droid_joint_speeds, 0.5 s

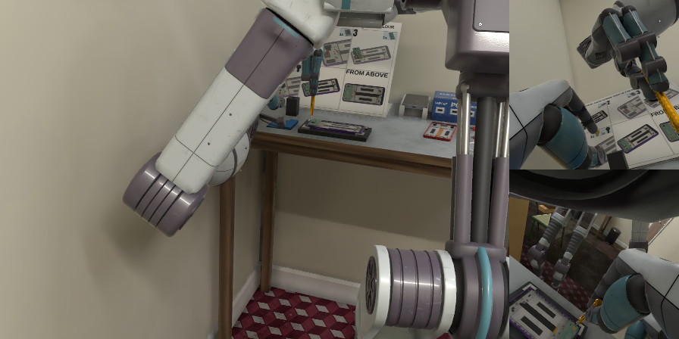R joints 108 -10 -95 56 -56 103 71, 591 263 939, -10 -8 -99, -100 1 10, 0, tips 22 50 153, 25 67 154, 9 56 79. L joints 10 34 4 111 21 11 26, 673 355 903, 88 -31 -36, -41 -10 -91, 12, tips 22 -35 154, 23 -82 155, 9 -54 92. Torso joints 462. Base. Camera -817 214 1254, 92 13 -37, 15 -99 3

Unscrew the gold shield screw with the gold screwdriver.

[0.03, -0.15, -0.08, -0.10, -0.14, 0.27, -0.49, 1.00, 0.000, 0.000, 0.000, 0.000, 0.000, 0.000, 0.000, 0.000, 0.000, 0.00, 0.00, 0.00, 0.00, 0.00, 0.00, 0.00, 0.89, 0.000, 0.000, 0.000, 0.000, 0.000, 0.000, 0.000, 0.000, 0.000, 0.000, 0.000, 0.000, 0.000]
